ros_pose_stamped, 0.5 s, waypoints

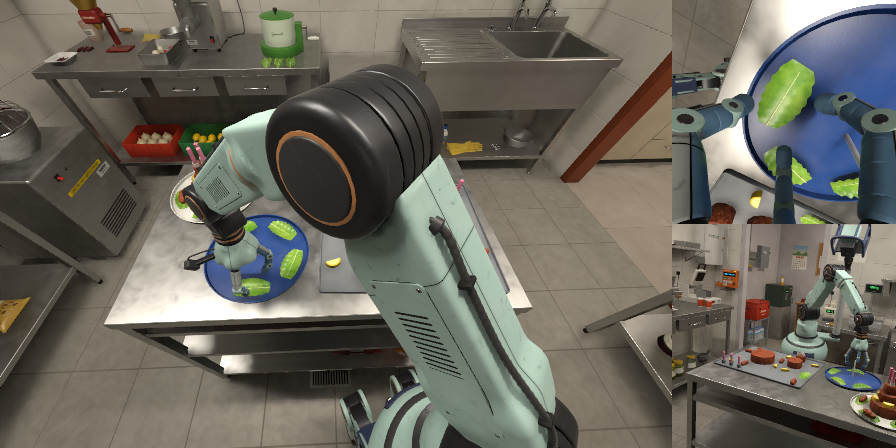R 397 287 917, -10 3 -99, 95 -29 -10, 64, tips 0 -40 147, 35 20 146, -35 20 146. Base. Head -20 52. Camera 45 185 1497, 59 -21 -78, -34 -94 0
pose: {position: {x: 0.3965, y: 0.2869, z: 0.9172}, orientation: {x: -0.802, y: -0.595, z: 0.029, w: 0.042}}
gripper: {position: 0.0644}
thumb: {thumb_x: 0.0000, thumb_y: -0.0397, thumb_z: 0.1467}
index: {index_x: 0.0351, index_y: 0.0202, index_z: 0.1463}
middle: {middle_x: -0.0350, middle_y: 0.0203, middle_z: 0.1462}
base: {forward: 0.0000, left: 0.0000, turn_left: 0.000}
head: {pan: -0.342, tilt: 0.899}

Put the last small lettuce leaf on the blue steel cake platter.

pose: {position: {x: 0.4349, y: 0.2119, z: 0.9481}, orientation: {x: -0.802, y: -0.596, z: 0.029, w: 0.042}}
gripper: {position: 0.0474}
thumb: {thumb_x: 0.0000, thumb_y: -0.0297, thumb_z: 0.1467}
index: {index_x: 0.0283, index_y: 0.0167, index_z: 0.1463}
middle: {middle_x: -0.0282, middle_y: 0.0168, middle_z: 0.1463}
base: {forward: 0.0000, left: 0.0002, turn_left: 0.000}
